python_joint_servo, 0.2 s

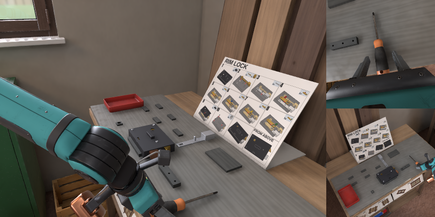R joints 38 -1 115 32 43 121, 627 -335 44, 56 3 -83, 4 -100 0, 64. Camera 464 -708 478, 37 84 -41, 92 -40 0
arm.servo_j([0.658, -0.015, 2.009, 0.560, 0.751, 2.108])
arm.gripper.move(0.064)

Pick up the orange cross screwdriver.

arm.servo_j([0.688, -0.039, 2.070, 0.785, 0.676, 1.895])
